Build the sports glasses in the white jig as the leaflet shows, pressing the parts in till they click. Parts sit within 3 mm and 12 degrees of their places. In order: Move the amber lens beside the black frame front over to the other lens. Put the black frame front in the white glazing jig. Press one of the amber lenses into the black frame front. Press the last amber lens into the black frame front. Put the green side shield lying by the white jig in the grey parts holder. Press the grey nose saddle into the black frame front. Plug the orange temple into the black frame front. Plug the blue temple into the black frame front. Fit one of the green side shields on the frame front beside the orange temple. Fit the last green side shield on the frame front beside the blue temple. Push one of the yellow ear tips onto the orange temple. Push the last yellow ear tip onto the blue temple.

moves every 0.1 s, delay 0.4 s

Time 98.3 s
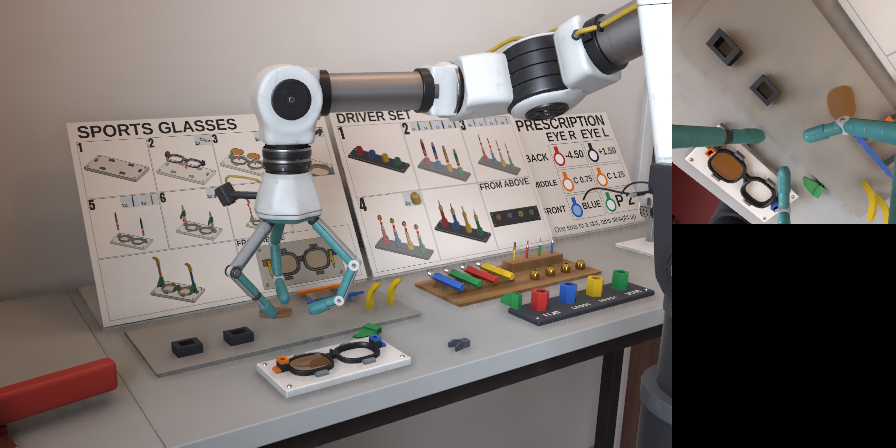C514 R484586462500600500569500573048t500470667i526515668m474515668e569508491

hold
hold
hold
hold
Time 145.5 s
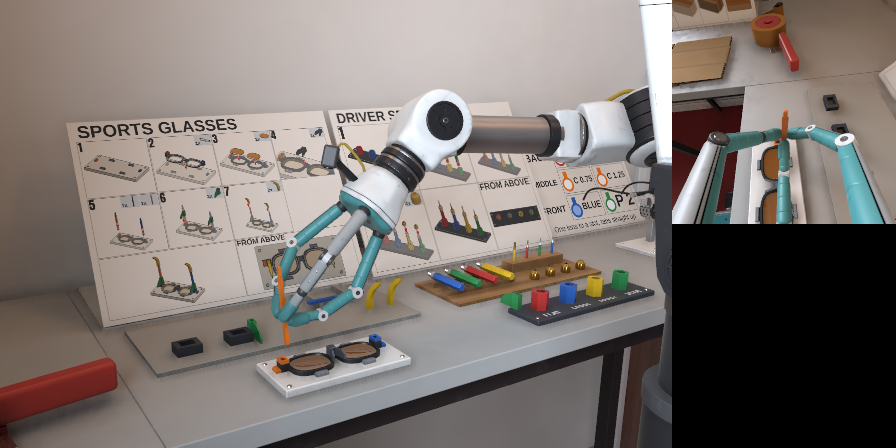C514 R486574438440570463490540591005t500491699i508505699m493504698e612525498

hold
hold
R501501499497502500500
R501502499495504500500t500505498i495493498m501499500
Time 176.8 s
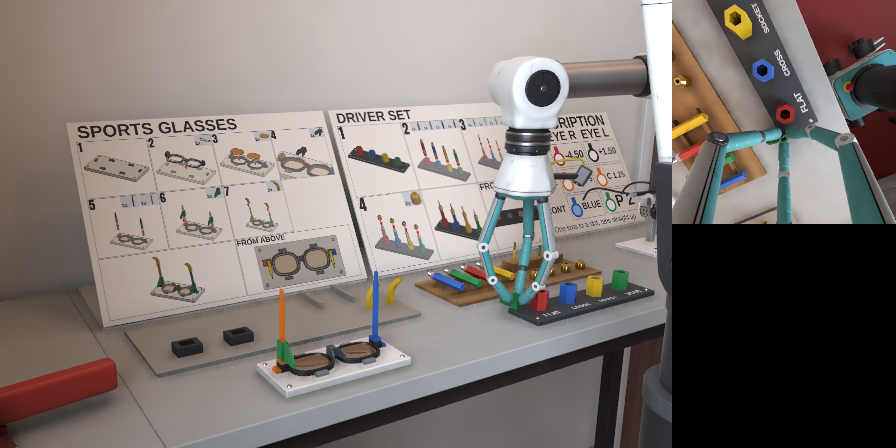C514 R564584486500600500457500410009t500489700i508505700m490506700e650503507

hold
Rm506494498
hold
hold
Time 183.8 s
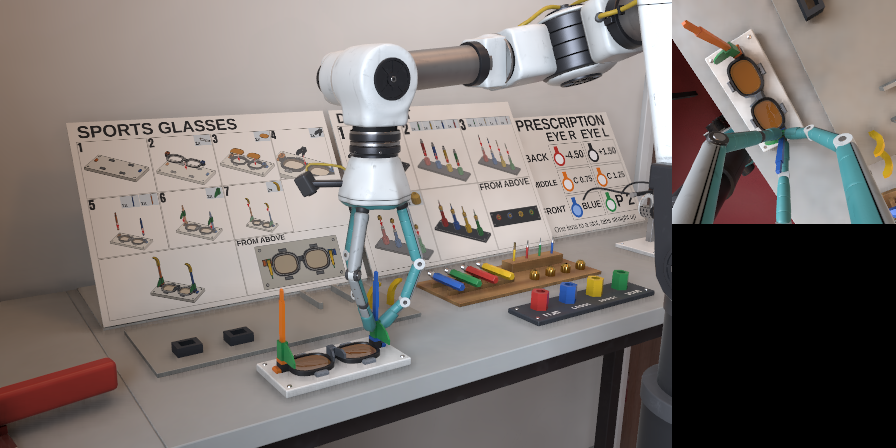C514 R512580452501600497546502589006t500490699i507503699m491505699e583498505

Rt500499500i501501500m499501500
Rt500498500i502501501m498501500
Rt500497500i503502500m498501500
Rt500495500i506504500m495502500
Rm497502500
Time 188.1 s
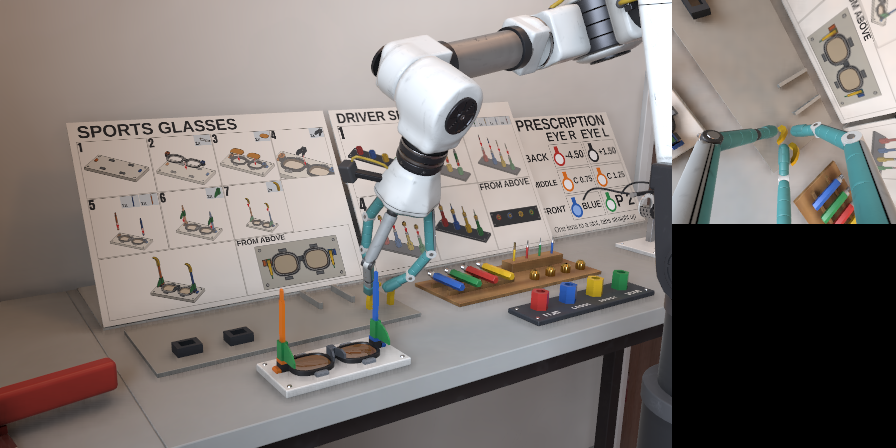C514 R514580484477590538551477583021t500483700i515509699m486508700e595491512

Rt500505500i496498500m505497500
Rt500505500
Rt500505500i496498500m505497500
Rt500505500i496497500m505497500
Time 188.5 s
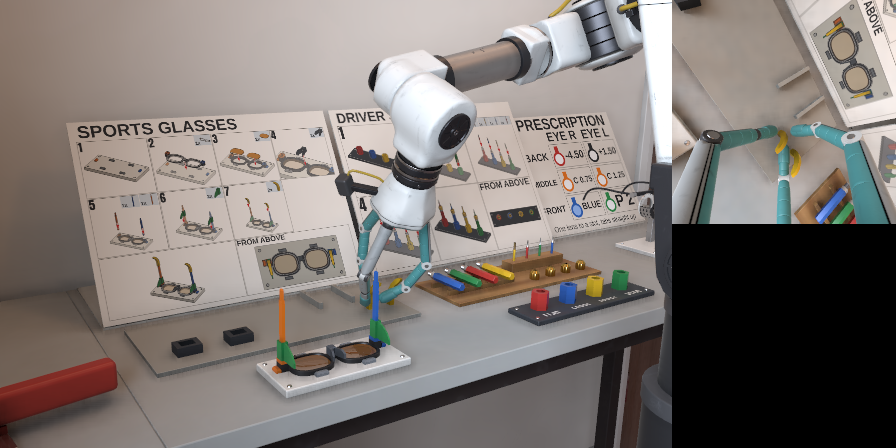C514 R513584485477590538551478583021t500483700i515509699m486508700e595492511

Rt500505500i496497500m505497500
Rt500502499i499499499m502499499
Rt500505498i494496497m507496497
Rt500509496i488493495m512493494
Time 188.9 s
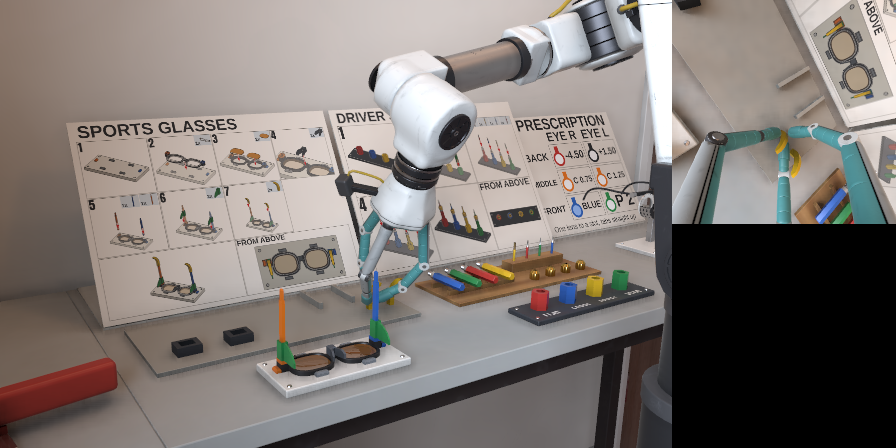C514 R513584485477590538551478583010t500489700i511506699m491505700e595492511

Rt500511495i486492494m515491493
hold
Rt500510496
hold
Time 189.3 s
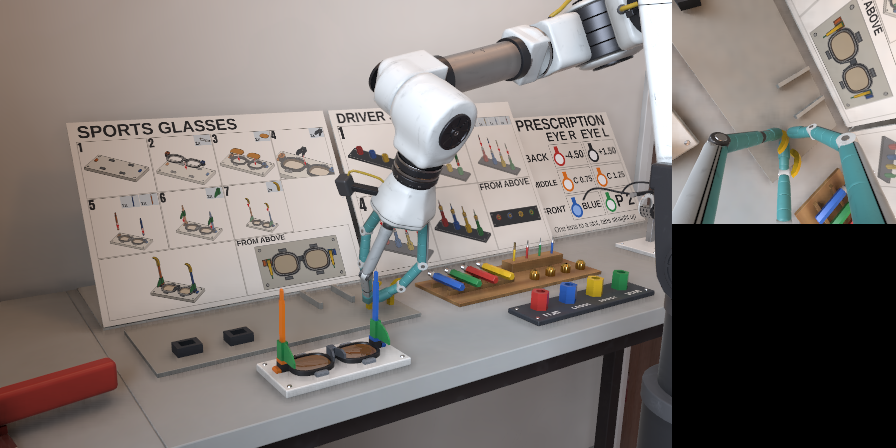C514 R513584485477590538551478583007t500491700i510506699m493505700e595492511

Rm513491494
R500499499
hold
R501497499
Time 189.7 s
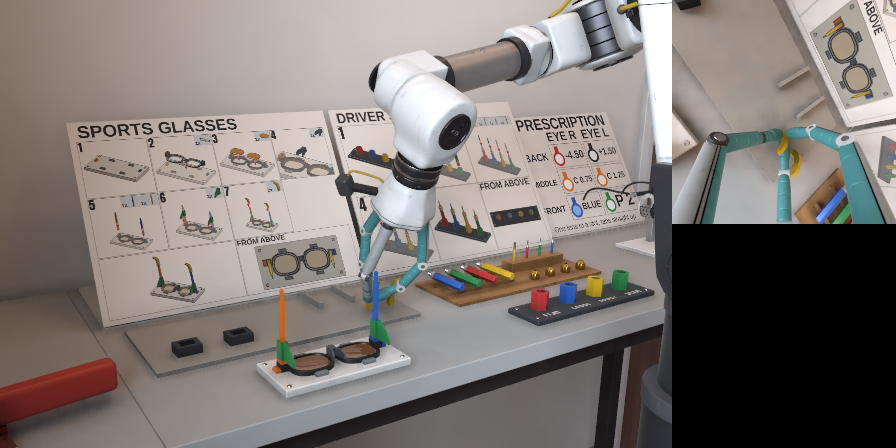C514 R513584486477590538551478583005t500492699i509505699m493504699e595492511

R500495499
R500495499
hold
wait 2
R500491499
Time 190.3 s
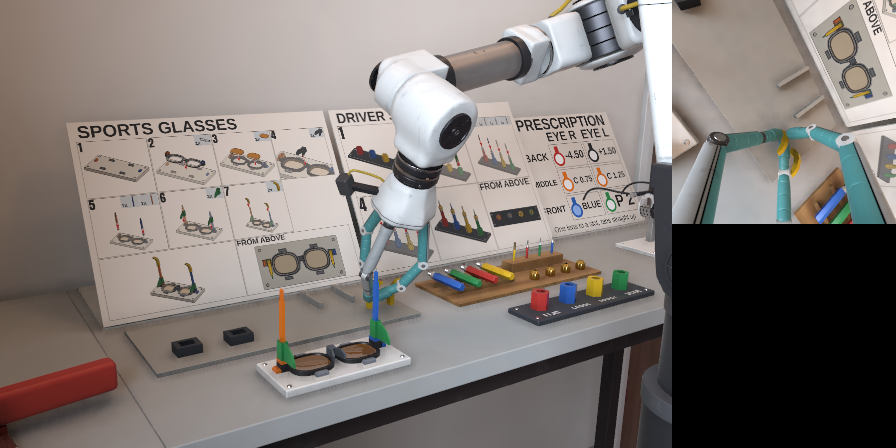C514 R513583486477590538551478583005t500492699i508505699m493504699e596492511

R500485498
R500485498
R500490498
hold
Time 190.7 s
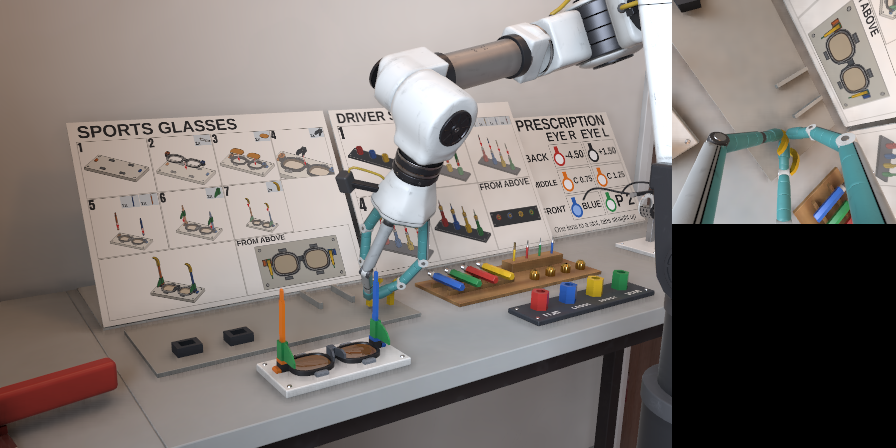C514 R513583486477590538551478583005t500492699i508505699m493504699e596492511

hold
hold
hold
R494494489
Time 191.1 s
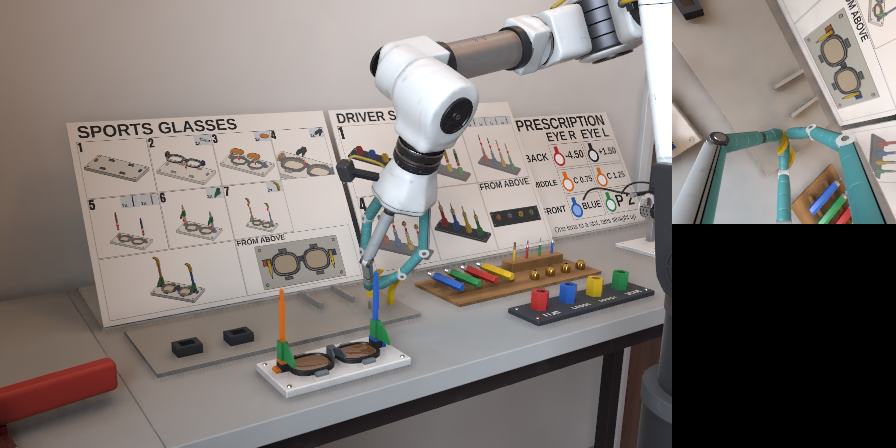C514 R513579485477590538551478583005t500492699i508505699m493504699e596490512

R488489478
R480482463500500499500
R475478454
R472476447499501498500
R471475445
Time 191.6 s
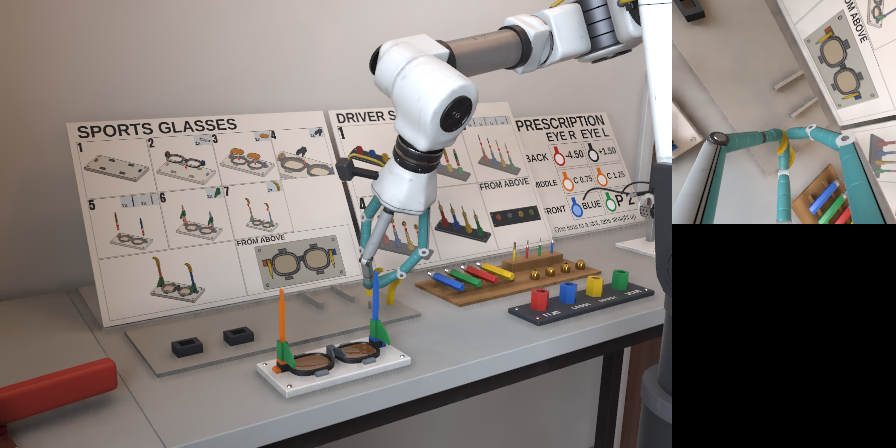C514 R512578484477590538551478583005t500492699i508505699m493504699e595490512

R471475444499501498500
R471474444
R471474444499501498500t500509497m514491493
R471474444
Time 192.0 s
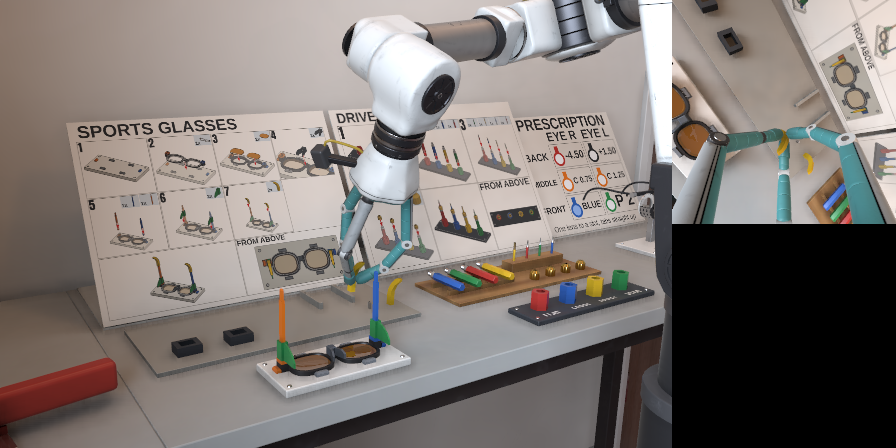C514 R505572471478590538551478583005t500492699i508505699m493504699e583490507

R471474444
R472476446500501499500e455487461
R476483454500501499500e461481465
R481491464e471484472
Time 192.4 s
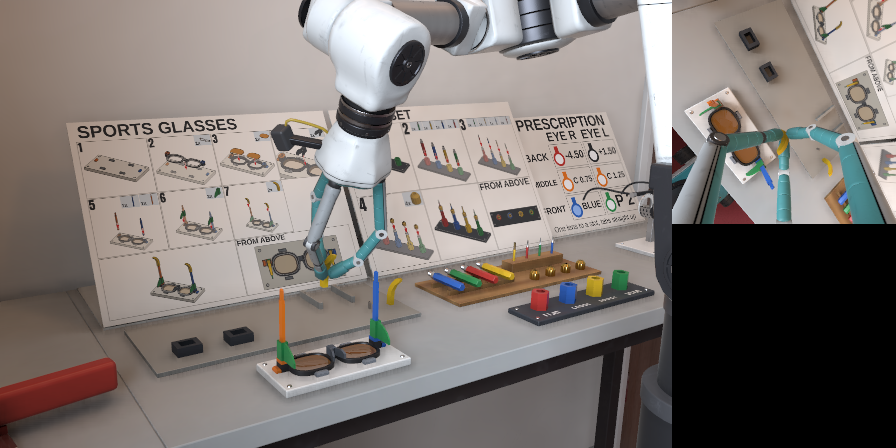C514 R496564453480591537552478583004t500492699i508505699m493504699e566489498

R489497478
R494498488499500500500
hold
R500499498
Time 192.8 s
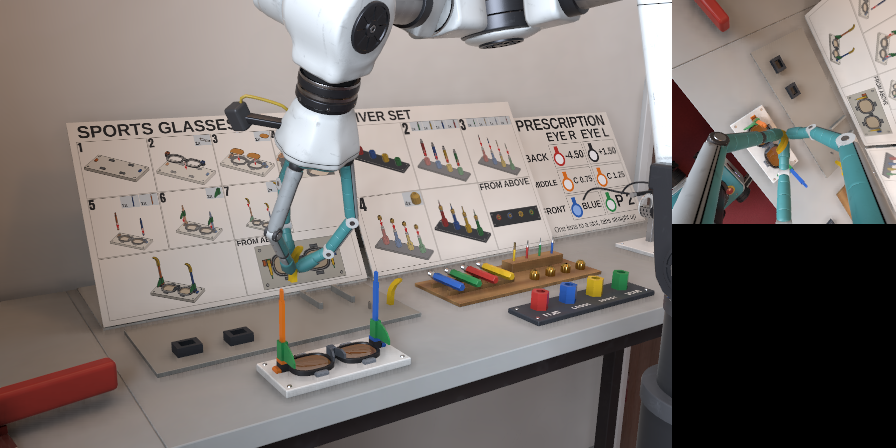C514 R488558437482591537552477582004t500492699i508505699m494504699e552485485

hold
hold
hold
R500500500501497500500
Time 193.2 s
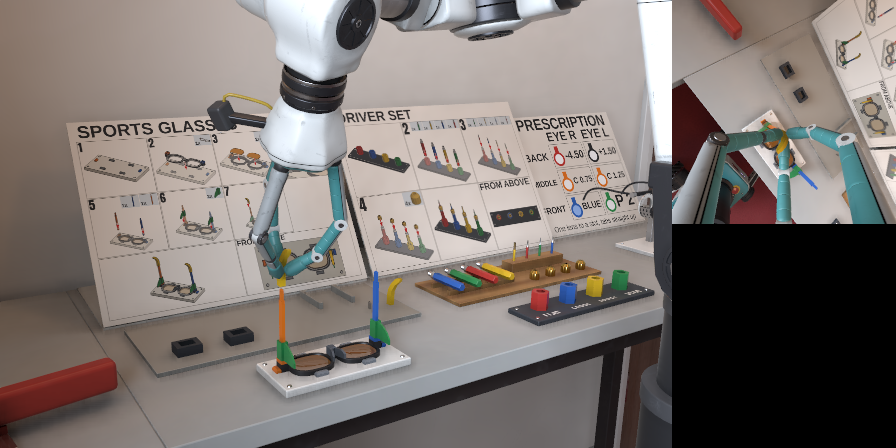C514 R486557433482591536552477582004t500492699i508505699m494504699e547483481

R501501500501495500500
R501503500501495500500
R501505500
R500507499
R500508499
R500508499
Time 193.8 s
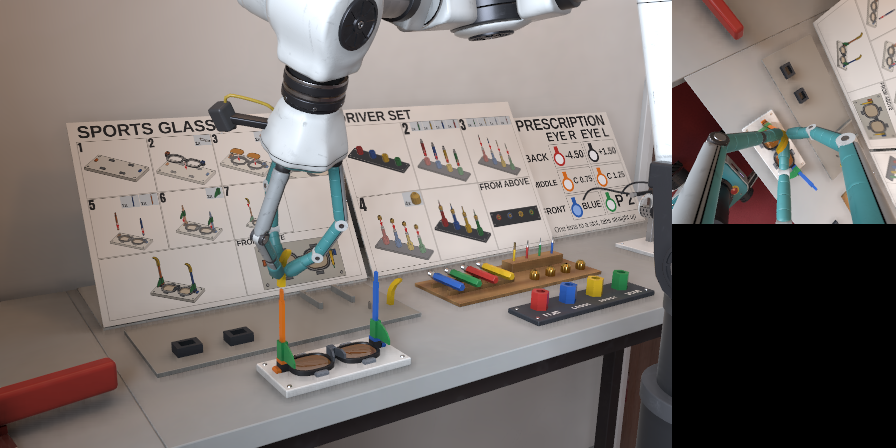C514 R486557433482591536550477583004t500492699i508505699m494504699e548483481

R500508499
R500509499
R500509499m512491494
hold
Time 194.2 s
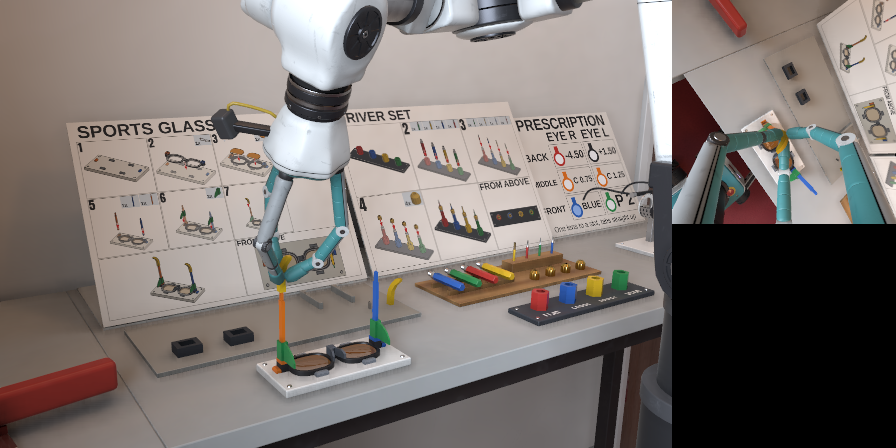C514 R486559434481591536548477584004t500492699i509505699m494504699e548483482

Rt500508498i484491494m508493497
hold
Rm505494498
hold
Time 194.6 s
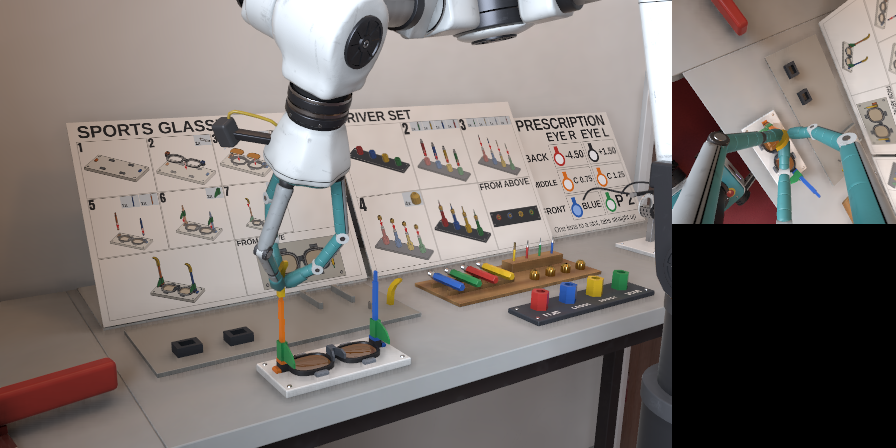C514 R486561433480591536548477585003t500493698i511506699m496503697e548484481

hold
R502502500
R503501501
R503500501t501508498i484490493m504495499
R502501501
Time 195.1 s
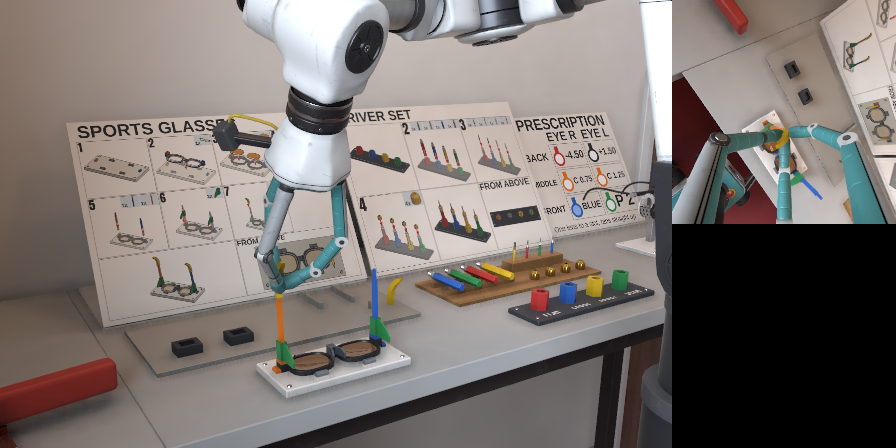C514 R486562433480591536548477585002t500493698i511506699m498502697e548485481

hold
hold
R500501500t501506498i488492495m504496499
R500500500t500502499i496497498m501499499
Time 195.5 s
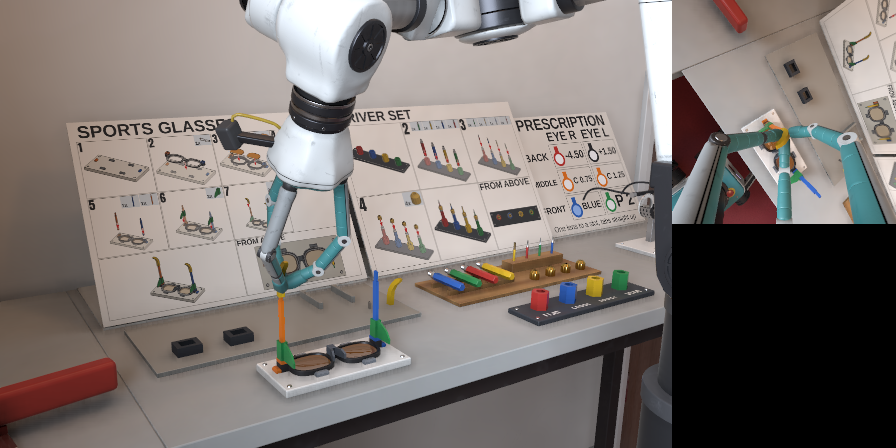C514 R486562434480591536548477585002t500493699i511506699m498502697e549484482

Rt500499500i501500500m499500500
Rt500499500i501501500m499501500
Rt500498500i501501500m498501500
R500499499t500497500i501501500m497501500
Rt500493500i504502499m492504500
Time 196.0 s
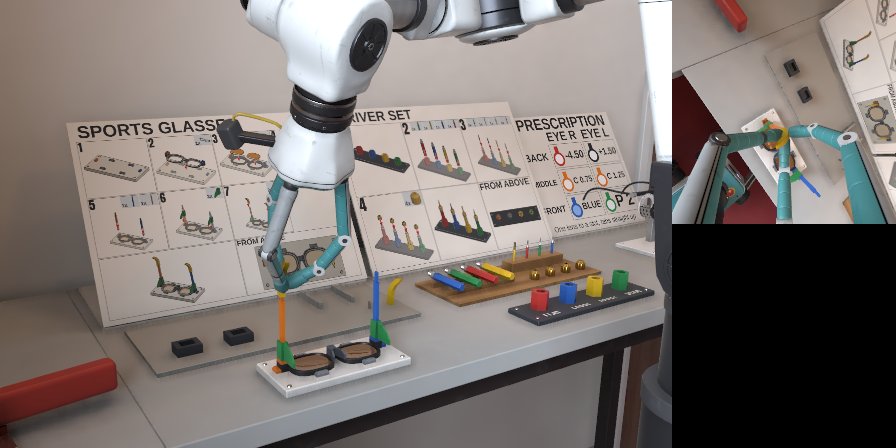C514 R487562434480591536548477585004t500493699i512506700m498502698e549484482

Rt500493500m491505501
Ri501501500m492504502
hold
Rt500499501m498501501
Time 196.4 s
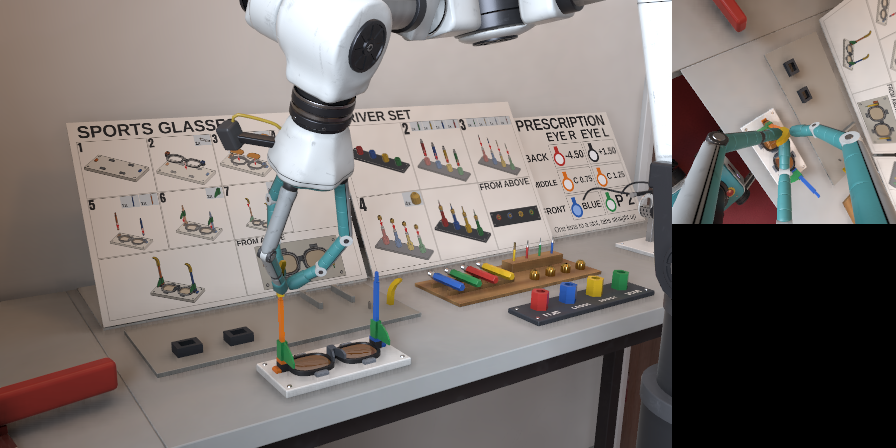C514 R487562434481591536548477585009t500490699i514508700m495504698e549484482

R499498499497504499500
R497498500494509499500
R496497500492513498500m499500500
R495497500491514498500
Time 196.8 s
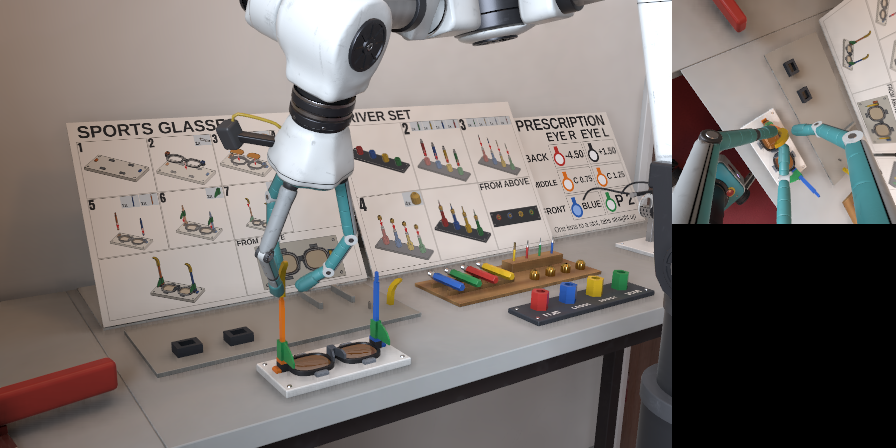C514 R487562434481591536548477585021t500483699i516509699m486508700e549484482

R495497500491514497500
R495497500492514497500
R497498500494510498500
hold
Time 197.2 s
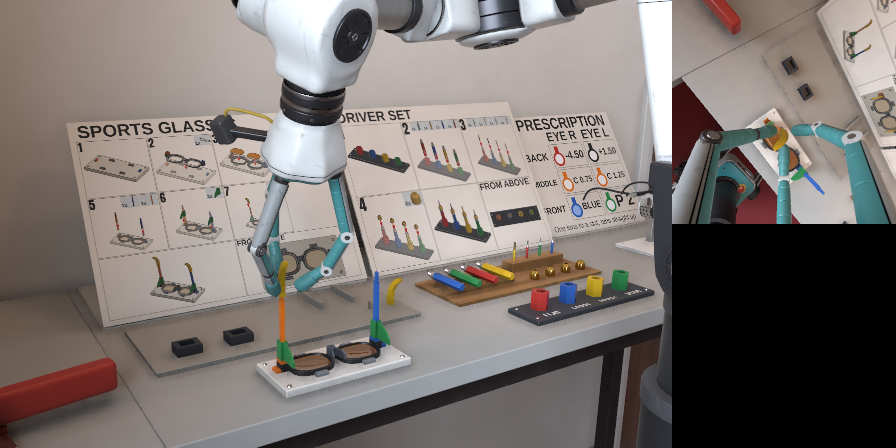C514 R486561434485594532555481581022t500483700i515509700m485509700e549485482

hold
Rt500504500i498499500m503499500
Rt500506500i496498500m505497500
Rt500506500i496498500
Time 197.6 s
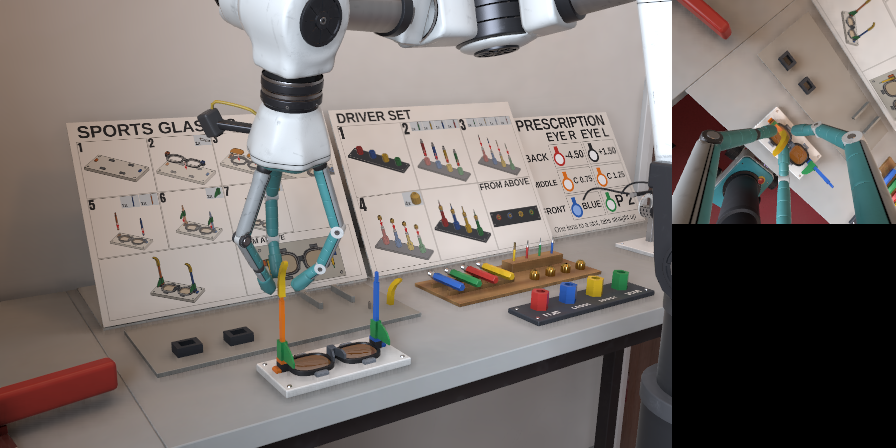C514 R485561434492596526566486574022t500483700i515509700m485508700e550488482

Rt500506500i496497500m505497500
Rt500506500i496497500m505497500
Rt500506500i496497500m505497500
Rt500506500i495497500m505497500
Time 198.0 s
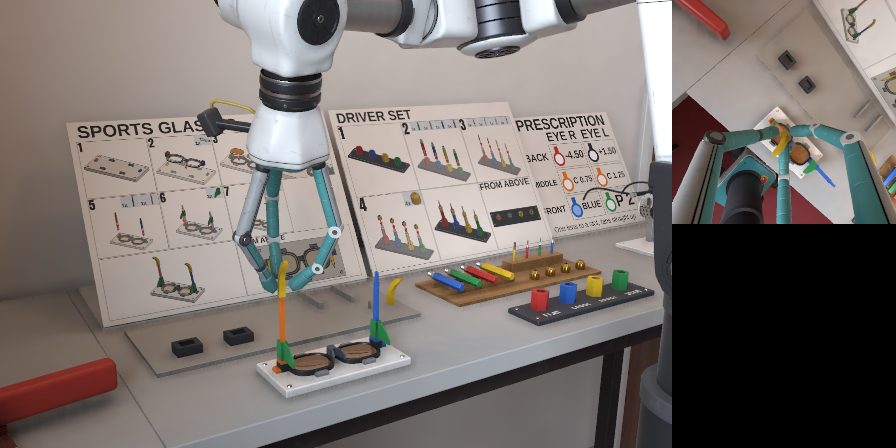C514 R485561434492596525566486574015t500487700i513508700m488507700e550488482

R500500499500496500500t500504498i497498498m504498498
R501501499500491500500t500508496i490494495m511494495
R501502500500486500500t500513494i483490492m517489491
R501501500500485500500t500514494i481490492m519488491
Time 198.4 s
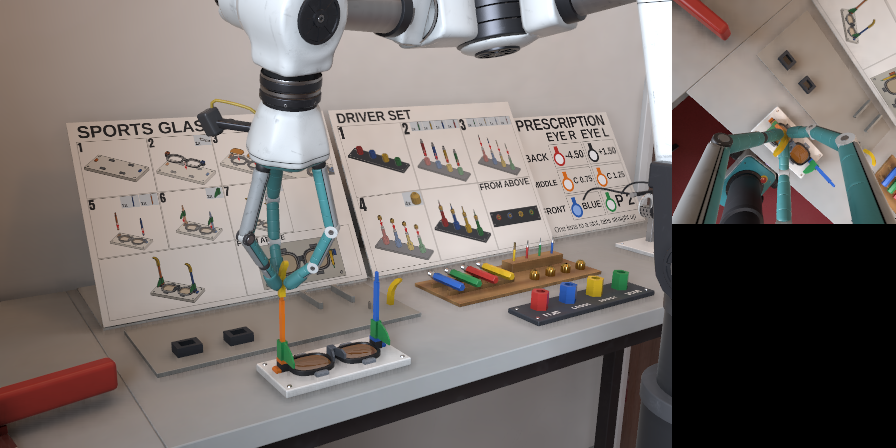C514 R485561434492596525566486574005t500493700i510505700m492505700e550488482

R501501500500489500500i480491491
Ri483491492m517496493
Ri484490493
Ri487492494m516495494
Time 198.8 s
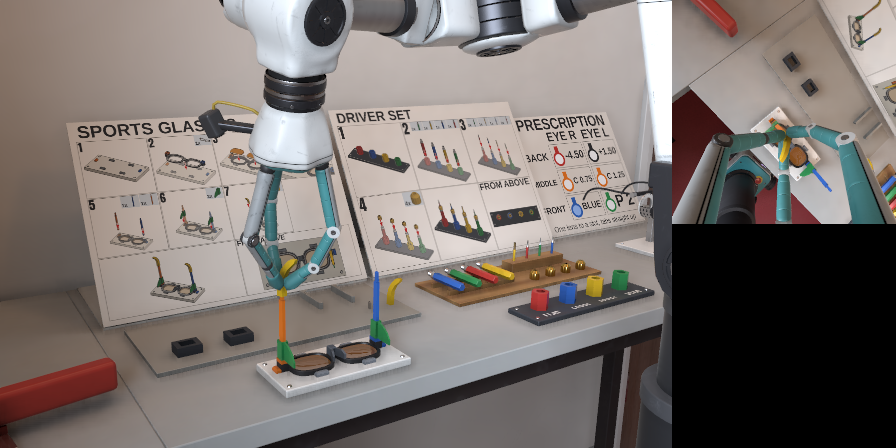C514 R485561434490596524559486580000t500498698i508503699m494501698e551488483

R500499498t500505498i485494495
Ri486498496m515498495
Rt500500501
Rt500500501i487495495m509502498
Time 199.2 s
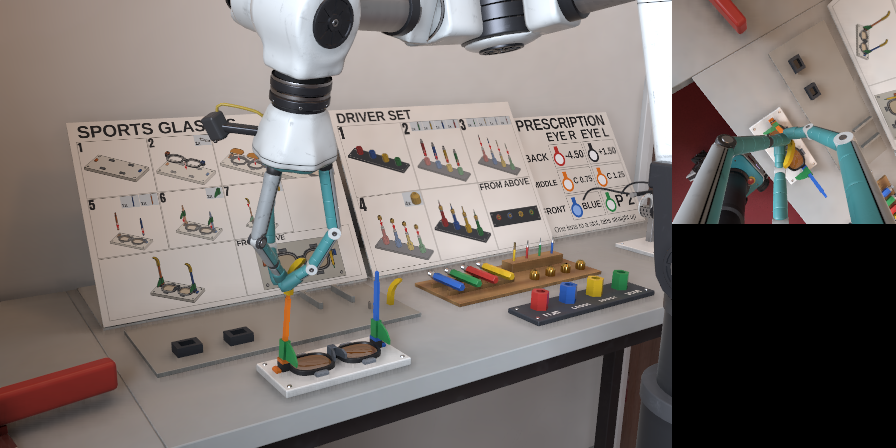C514 R485562434488596523553486584000t500507694i506498696m496496697e552487485

hold
Rt500500501i486494494m510502497
Rt500500501
Ri485494494
